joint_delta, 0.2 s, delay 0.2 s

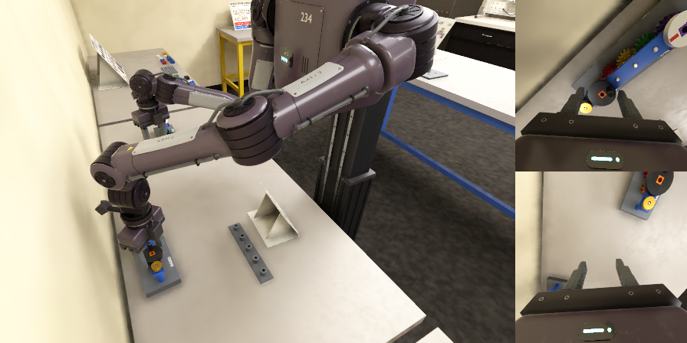R joints 6 3 21 103 3 -109 44, 446 -376 170, 0 1 -100, -93 -37 0, 55. L joints 70 0 -98 39 -70 -6 84, 563 38 86, -1 0 -100, -70 -71 1, 63. Torso joints 876. Base. Camera 538 578 699, -37 -71 -60, -89 46 0

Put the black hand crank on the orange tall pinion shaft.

L506507505515493497507499 B500500500
